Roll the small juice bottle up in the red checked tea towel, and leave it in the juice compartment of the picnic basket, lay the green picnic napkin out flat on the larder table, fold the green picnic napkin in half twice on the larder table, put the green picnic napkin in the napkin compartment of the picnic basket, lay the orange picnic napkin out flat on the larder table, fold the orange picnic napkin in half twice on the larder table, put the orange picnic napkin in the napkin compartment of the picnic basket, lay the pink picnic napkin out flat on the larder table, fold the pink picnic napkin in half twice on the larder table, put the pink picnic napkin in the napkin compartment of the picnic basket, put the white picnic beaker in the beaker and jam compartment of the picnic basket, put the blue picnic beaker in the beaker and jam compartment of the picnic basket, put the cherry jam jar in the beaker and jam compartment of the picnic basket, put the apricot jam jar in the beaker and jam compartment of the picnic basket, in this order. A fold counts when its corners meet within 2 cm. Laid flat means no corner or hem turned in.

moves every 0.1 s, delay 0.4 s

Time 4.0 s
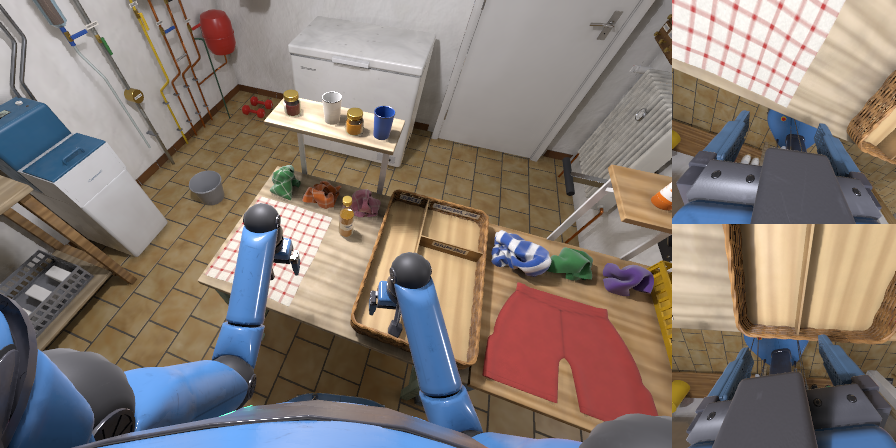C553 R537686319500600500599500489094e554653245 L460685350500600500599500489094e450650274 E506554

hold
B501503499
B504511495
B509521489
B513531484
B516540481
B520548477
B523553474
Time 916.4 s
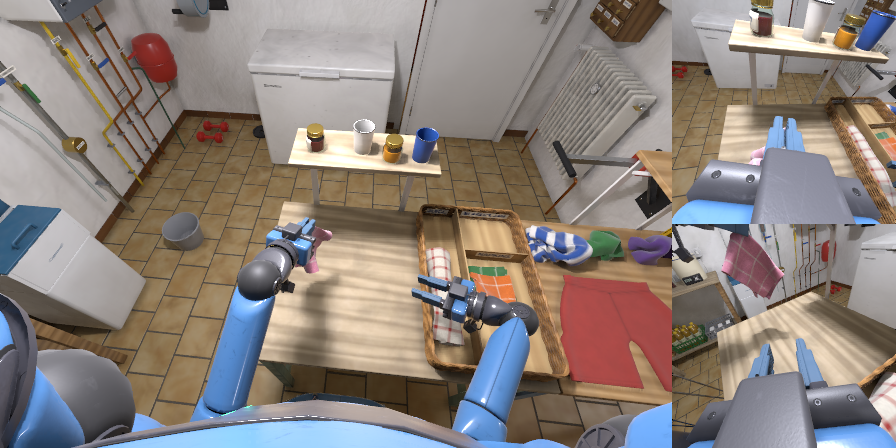C553 R552678334419531549552500586034e553653241 L485645361532542585593500464006e443652241 E506554

hold
hold
hold
hold
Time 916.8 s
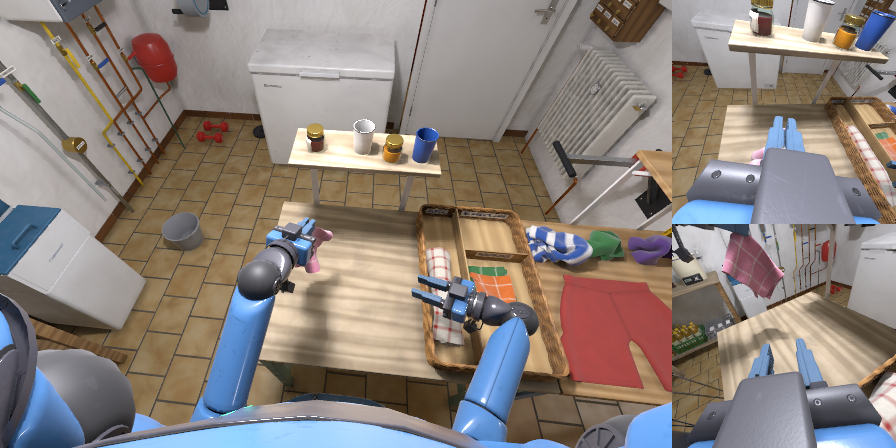C553 R552678334419531549552500586034e553653241 L485645361532542585593500464006e443652241 E506554

hold
hold
hold
hold
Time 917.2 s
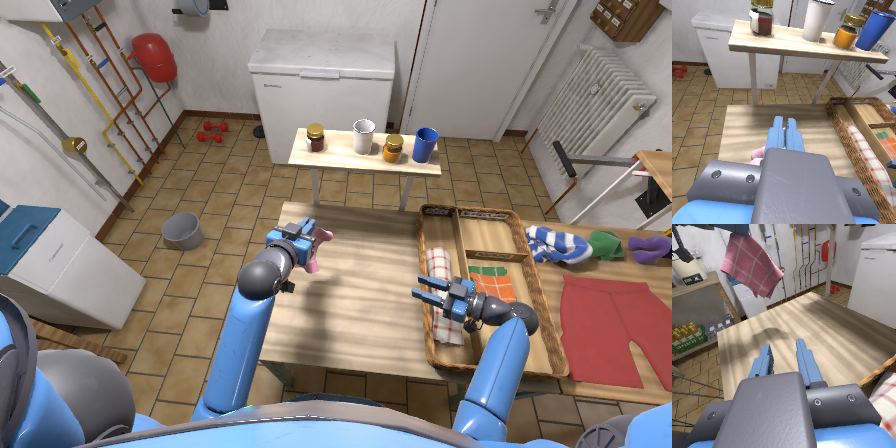C553 R552678334419531549552500586034e553653241 L485645361532542585593500464006e443652241 E506554

hold
hold
hold
hold
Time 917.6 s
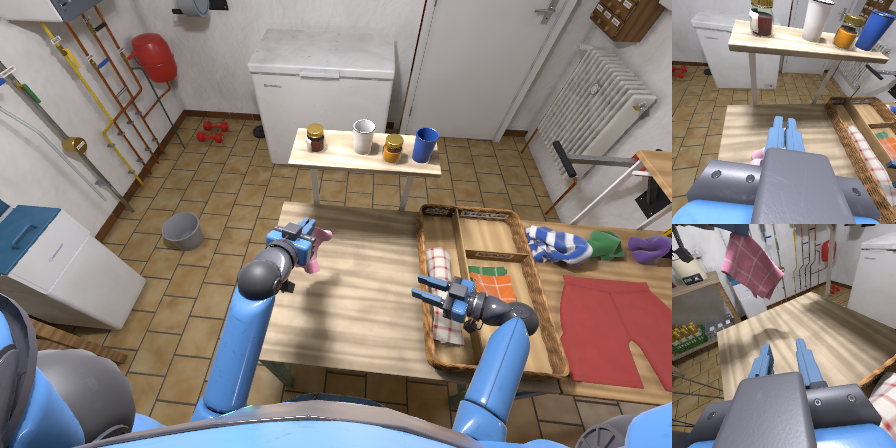C553 R552678334419531549552500586034e553653241 L485645361532542585593500464006e443652241 E506554

hold
hold
hold
hold
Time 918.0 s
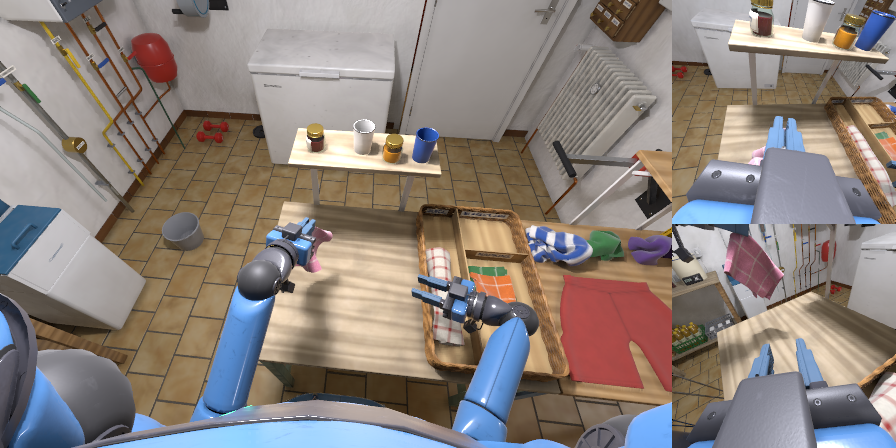C553 R552678334419531549552500586034e553653241 L485645361533542585593500464006e443652241 E506554

hold
hold
hold
hold
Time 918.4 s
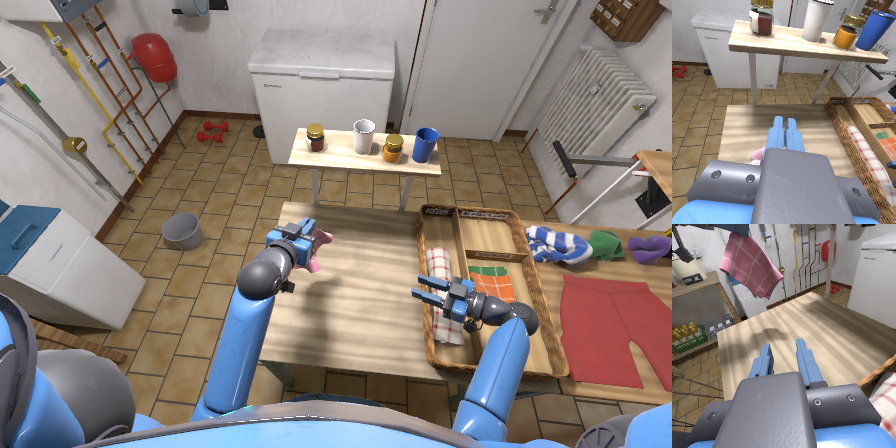C553 R552678334419531549552500586034e553653241 L485645361533542585593500464006e443652241 E506554

hold
hold
hold
hold
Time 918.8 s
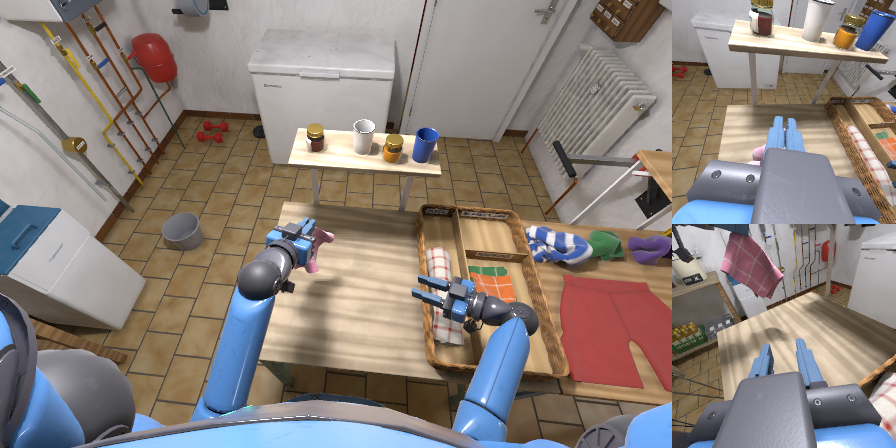C553 R552678334419531549552500586034e553653241 L485645361532542585593500464006e443652241 E506554

hold
hold
hold
hold
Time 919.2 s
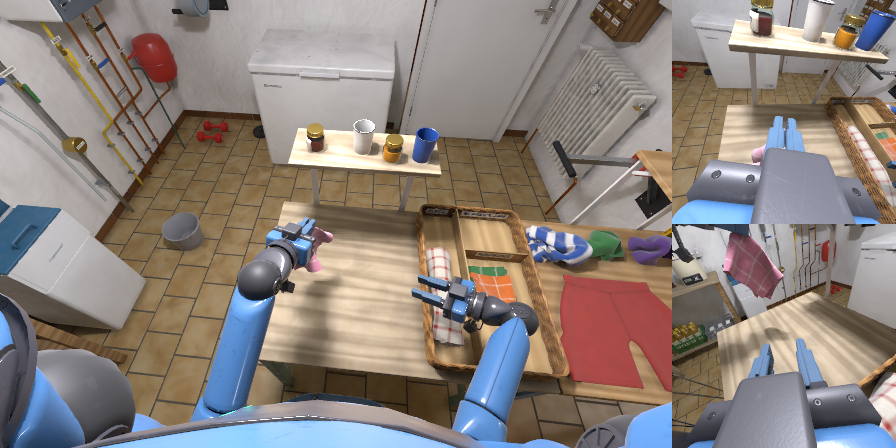C553 R552678334419531549552500586034e553653241 L485645361532542585593500464006e443652241 E506554

hold
hold
hold
hold
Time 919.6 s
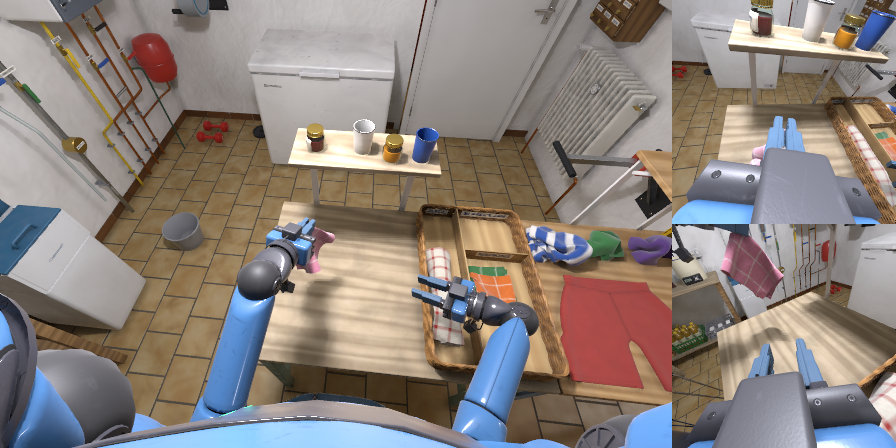C553 R552678334419531549552500586034e553653241 L485645361533542585593500464006e443652241 E506554

hold
hold
hold
hold
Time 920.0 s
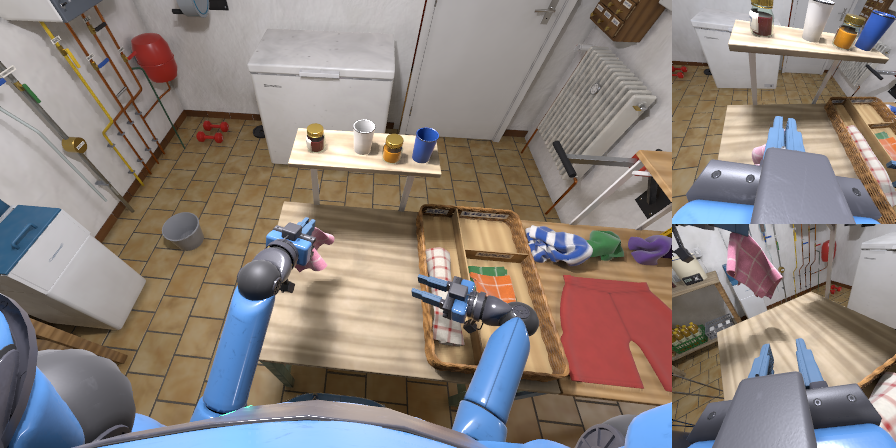C553 R552678334419531549552500586034e553653241 L485645361532542585593500464006e443652241 E506554

hold
hold
hold
hold
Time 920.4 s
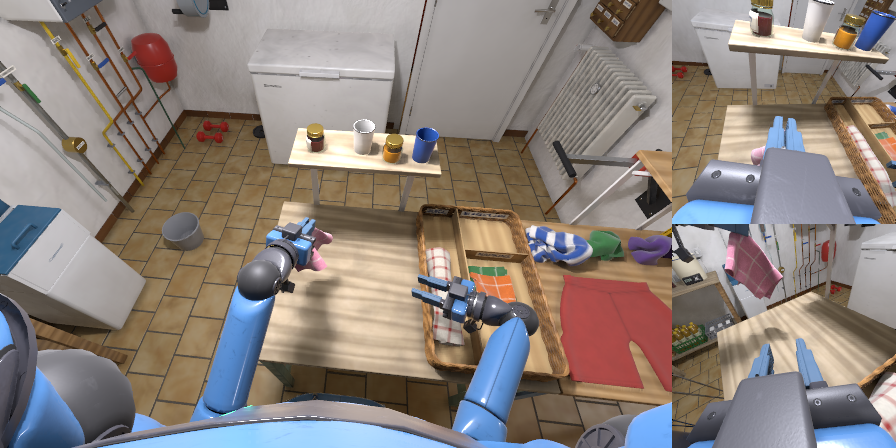C553 R552678334419531549552500586034e553653241 L485645361532542585593500464006e443652241 E506554

hold
hold
hold
hold
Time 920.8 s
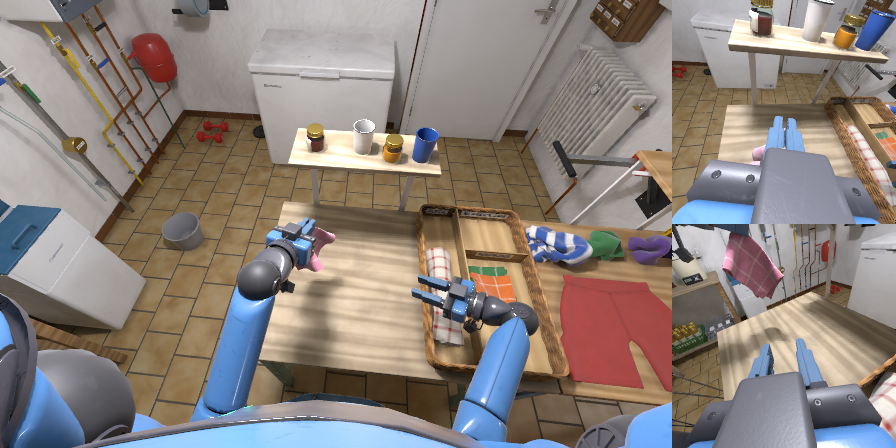C553 R552678334419531549552500586034e553653241 L485645361533542585593500464006e443652241 E506554

hold
hold
hold
hold
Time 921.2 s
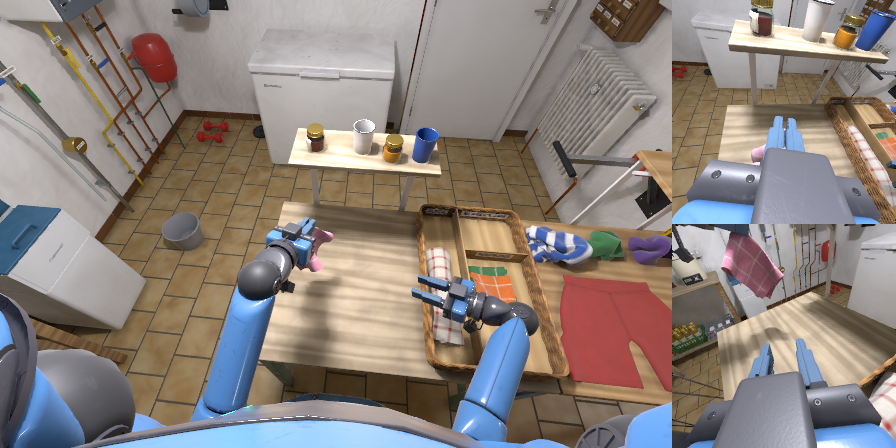C553 R552678334419531549552500586034e553653241 L485645361532542585593500464006e443652241 E506554

hold
hold
R499500500
R498501500501500501500 L500499500
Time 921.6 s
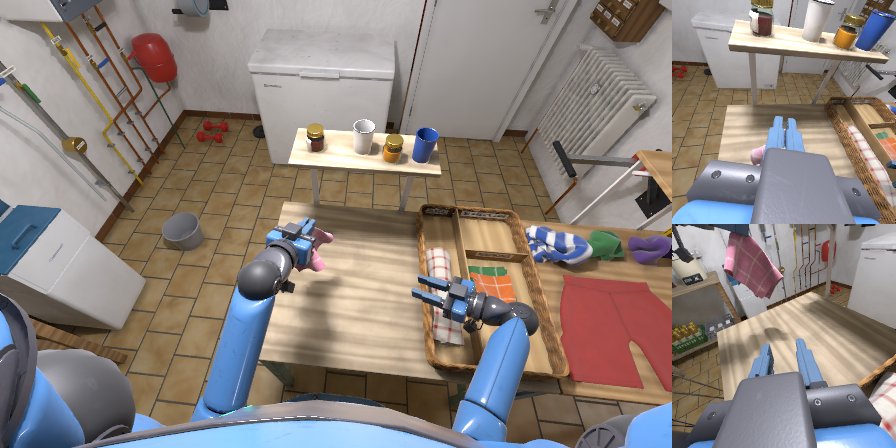C553 R552678334419531549552500586034e553653241 L485645361533542585593500464006e443652241 E506554

R494501501502500503500 L500497500
R489502501503501505500 L500495501
R483503502504501507500 L500492501
R478504503506501509500 L500490501
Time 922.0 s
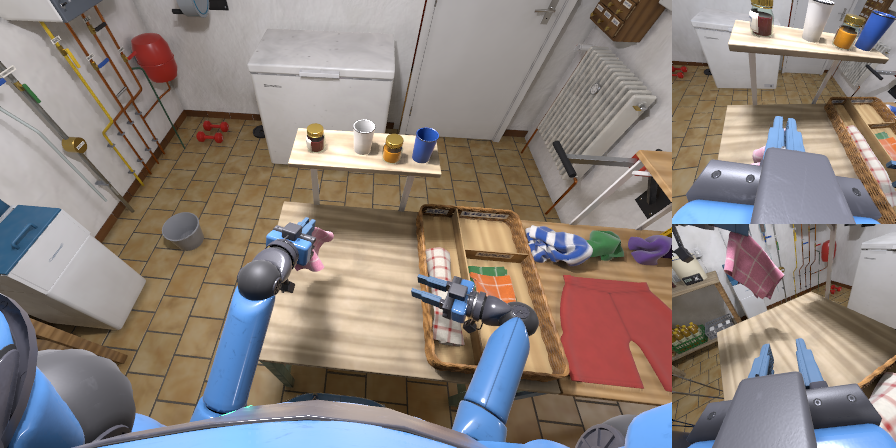C553 R552678334419531549552500586034e553653241 L485645361533542585593500464006e443652241 E506554

R476504502507501510500 L500489501
R475505502507501511500 L500488502
R475505503507501511500 L500489502
R475504503507501511500 L500489502
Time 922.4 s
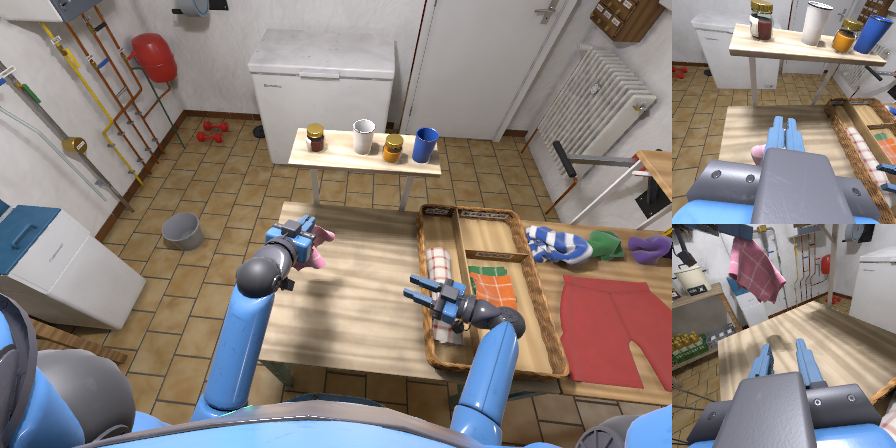C553 R546679335417521551553500585034e552653239 L485642361532542585593500464006e443652243 E506554

R476504502507501511500 L500488502
R476504501507501511500 L501488502
R477504501506501511500 L500489502
R478505501506501510500 L500489501
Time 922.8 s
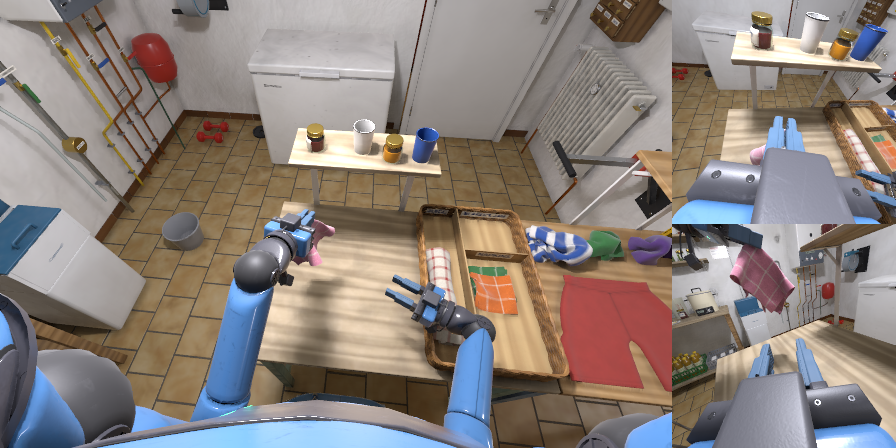C553 R535681337416501554554500584034e552652238 L485637362532542585593500464006e444652246 E506554

R478505501507501510500 L500489501
R478504501506501510500 L500490501
R482503501505501508500 L500491501
R500501500500500500500 L501503500
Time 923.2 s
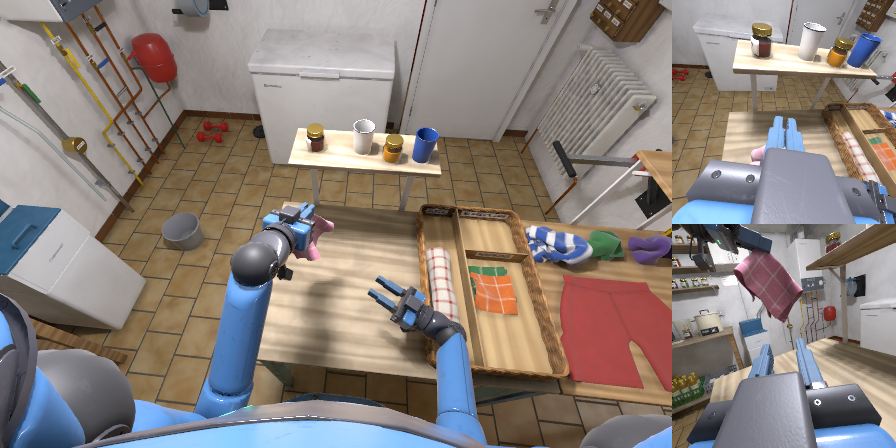C553 R524683337418481554555500584034e553653240 L485632363532542585593500464006e446652250 E506554

R500500500 L501507500
hold
hold
hold
